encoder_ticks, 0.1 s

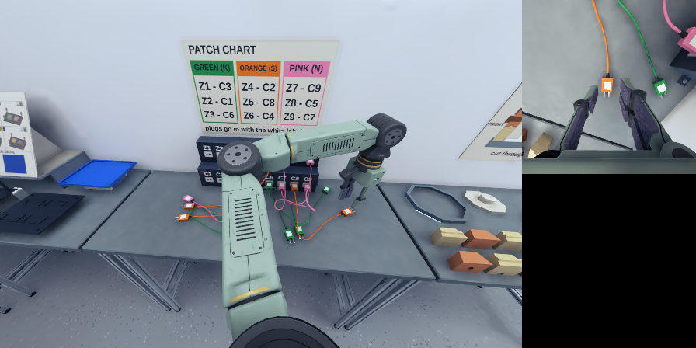R joints -34 102 81 97 77 98 166, 716 -141 929, 0 1 -100, 78 63 1, 36. Torso joints 619. Base. Camera 238 26 1360, 75 23 -62, 30 -95 0
1664,3211,2965,3156,2923,3163,3932,36,619,0,0,2048

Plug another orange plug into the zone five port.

1667,3199,2969,3165,2934,3153,3967,36,619,0,0,2048
